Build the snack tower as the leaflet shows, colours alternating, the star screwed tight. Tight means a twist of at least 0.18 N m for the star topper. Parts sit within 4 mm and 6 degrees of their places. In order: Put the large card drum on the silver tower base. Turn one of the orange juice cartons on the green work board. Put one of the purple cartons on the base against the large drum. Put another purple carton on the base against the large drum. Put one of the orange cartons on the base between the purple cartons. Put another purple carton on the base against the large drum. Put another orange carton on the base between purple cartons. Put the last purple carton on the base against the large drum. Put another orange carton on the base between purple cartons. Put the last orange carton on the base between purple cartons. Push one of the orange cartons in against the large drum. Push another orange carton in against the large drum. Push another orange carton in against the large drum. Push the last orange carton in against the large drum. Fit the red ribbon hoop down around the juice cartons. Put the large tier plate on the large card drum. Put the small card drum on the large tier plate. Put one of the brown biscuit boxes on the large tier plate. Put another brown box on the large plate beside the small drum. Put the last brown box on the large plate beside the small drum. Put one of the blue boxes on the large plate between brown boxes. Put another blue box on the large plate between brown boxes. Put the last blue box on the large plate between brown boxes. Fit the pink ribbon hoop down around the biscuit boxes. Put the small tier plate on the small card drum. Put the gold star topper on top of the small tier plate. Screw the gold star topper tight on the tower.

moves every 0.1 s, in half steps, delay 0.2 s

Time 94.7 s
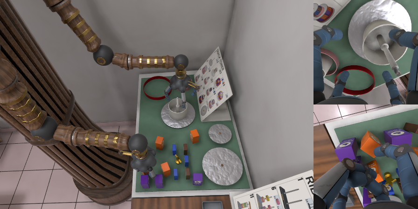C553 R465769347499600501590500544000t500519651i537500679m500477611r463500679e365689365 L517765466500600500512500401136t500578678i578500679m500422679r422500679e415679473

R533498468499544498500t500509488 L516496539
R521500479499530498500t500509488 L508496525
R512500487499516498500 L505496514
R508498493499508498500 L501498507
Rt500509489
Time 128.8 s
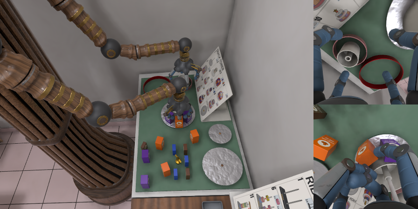C553 R508766424499600499501501600000t500519650i537500679m500476609r463500679e419677371 L523764502500600500512500401136t500578678i578500679m500422679r422500679e421677482

R439488397500548500500t500509490 L499498562
R436500394499554498500t500509489 L500496543
R435504392497556500500 L500496527
R433506394498558501500 L499498514
R432510392498560501500 L498498504
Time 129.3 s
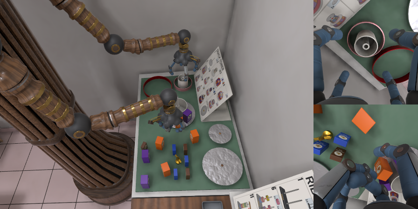C553 R492762396500600500545500589000t500520649i537500679m500476609r463500679e392686365 L523764518500600499512499401136t500578678i578500679m500422679r422500679e425675487

R432510392498562501500t500508490m500498504
R433508394498562501500t500508490
R433508394498560501500t500508490
R432510392497560500500
R433512394497556500500
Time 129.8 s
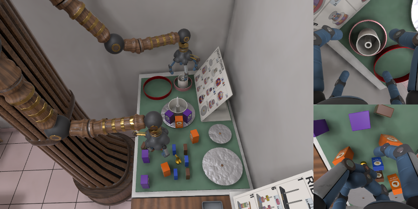C553 R475765367500600501586500550000t500519650i537500679m500476609r463500679e370689368 L523764519500600500512500401136t500578678i578500679m500422679r422500679e425675487

R437512398498552501500t500509489e466496519
R444510408498544501500t500508489
R455510425498534501500
R468510445498524501500
R482506465498514501500t500508490
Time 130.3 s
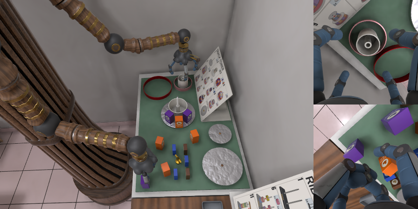C553 R459768341500600501600500508000t500520648i537500679m500476609r463500679e360688372 L523764519500600500512500401136t500578678i578500679m500422679r422500679e425674487

R491500481497506500500t500508491
hold
hold
R498500501500500500500
R497500500t500509489
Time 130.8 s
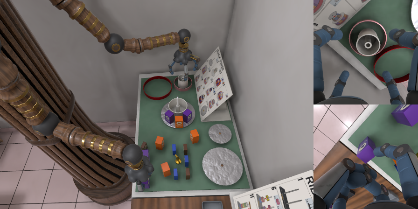C553 R457768336500600499600500501000t500520649i537500679m500476609r463500679e359688372 L523764519500600500512500401136t500578678i578500679m500422679r422500679e425674487

Rt500508489
hold
hold
Rt500508490
Rt500508491
Rt500508491
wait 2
R500508500t500509489
R501518502t500508489
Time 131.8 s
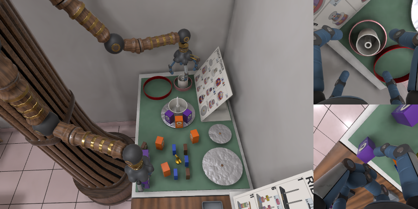C553 R457768336500600500600500501000t500520649i537500679m500476609r463500679e359688372 L523764519500600500512500401136t500578678i578500679m500422679r422500679e425674487

R498528501
R497532500
R497526500t500508490
R498518501t500508491
R498510501t500508491
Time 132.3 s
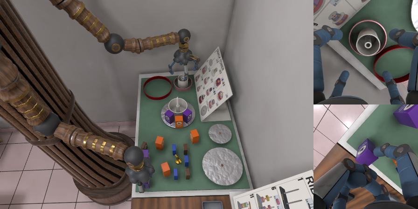C553 R457775336499600500600501501000t500520648i537500679m500476609r463500679e361688372 L523764519500600500512500401136t500578678i578500679m500422679r422500679e425674487

R498504501
R497502500
Rt500509489
Rt500508489
hold
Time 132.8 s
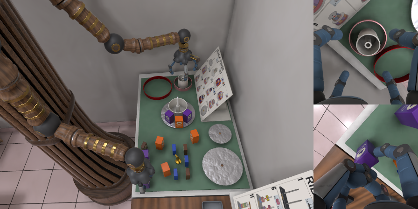C553 R457777336500600500600500501000t500520649i537500679m500476609r463500679e361688371 L523764519500600500512500401136t500578678i578500679m500422679r422500679e425674487

Ri491500500r508500501
Rt500508490
Rt500508491i491500500r509500500
Rt500508491i491499498
Ri487499496r509500496
Ri485499495r512499495
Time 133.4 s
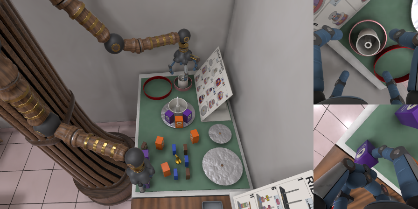C553 R457777336500600500600500501000t500519650i532500681m500476609r469500681e361688372 L523764519500600500512500401136t500578678i578500679m500422679r422500679e425674487

Rt500509489i484499493r516499493
Rt500508489
Ri485500493r516500493
Ri485501493
hold
hold
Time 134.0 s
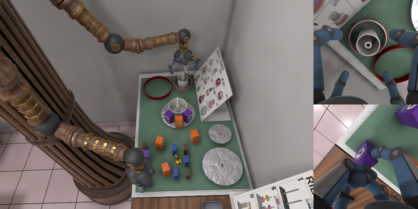C553 R457777336500600500600500501000t500520648i530499681m500476609r469500680e361688372 L523764519500600500512500401136t500578678i578500679m500422679r422500679e425674487

hold
hold
R500500500
hold
R498500501
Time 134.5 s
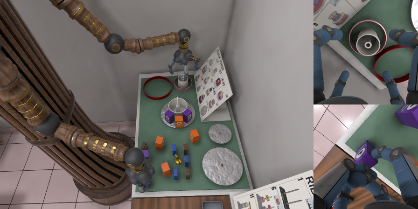C553 R457777336500600500600500501000t500520647i530500681m500476609r469500680e361688371 L523764519500600500512500401136t500578678i578500679m500422679r422500679e425674487

hold
hold
R499494498
R498484501
R500460503
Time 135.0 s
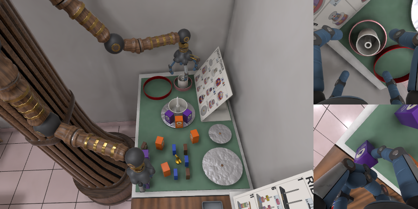C553 R458777336500600500600500501000t500520648i530500681m500476609r469500680e361688371 L523765519500600500512500401136t500578678i578500679m500422679r422500679e425674487

R501436507500502500500
R506412522500508500500
R511400543501512502500
R520410568501516502500
R527430588500518500500 L499498498
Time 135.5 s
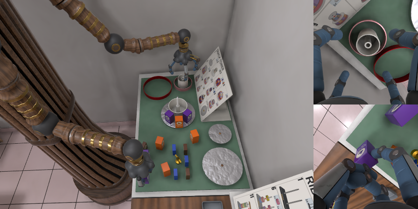C553 R459758342500600500600500495000t500520647i530500681m500476609r469500680e359688373 L523764519500600500512500401136t500578678i578500679m500422679r422500679e425674487

R530450604500518500500
R532466613501520502500
R532480615503520500500 L497498500
R531492614503520500500
R531496614503520500500
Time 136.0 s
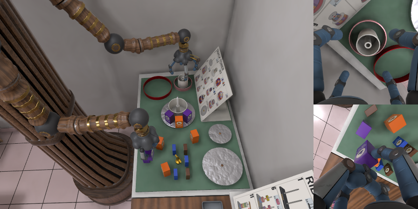C553 R468746371500600499597500477000t500519649i530500681m500475608r469500680e364688371 L523764519500600500512500401136t500578678i578500679m500422679r422500679e425675487

R533496617502520499500
R533496617502520499500
R533498617503520500500
R531500617503520500500
R528502614503522497500
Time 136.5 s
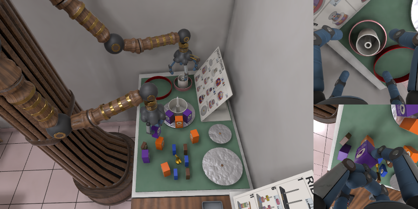C553 R477745403499600499591500458000t500520648i530500681m500476609r469500680e380688368 L523764519500600500512500401136t500578678i578500679m500422679r422500679e425675487

R529502615503520497500e594484498
R535502618504520499500
R538498616504520499500
R536494617504518499500
R534494614504516499500
